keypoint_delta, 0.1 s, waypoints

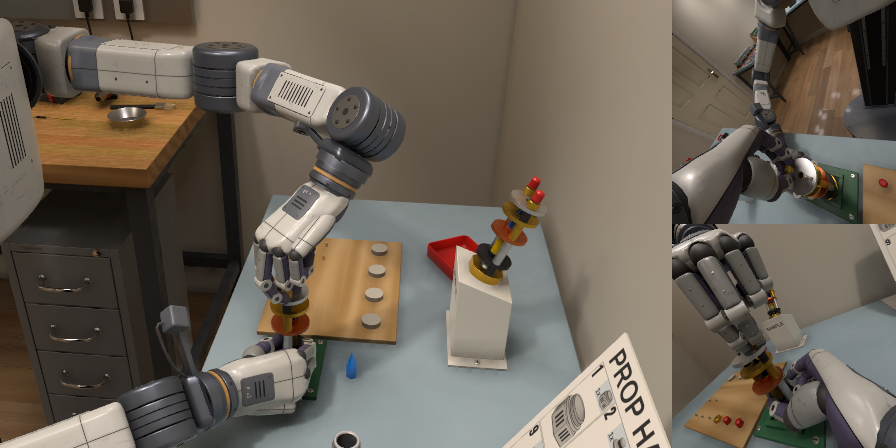R -57 611 744, 15 36 92, 99 -12 -12, 7, tips 22 31 124, 17 63 125, 6 43 72, -10 40 64, -21 39 58. L -57 511 733, 0 100 -1, 80 1 60, 6, tips 15 -37 124, 24 -58 126, 6 -57 125, -10 -40 64, -21 -39 58. Base. Camera 1475, 0 50 87, 100 -1 0

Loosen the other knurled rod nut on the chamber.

R501510501493506498502506497t493499500i498500500m501500499r500500500l500500499 L501502500486499503518499495t501489497i499505499m500506498r500500496l501500497 B500500500
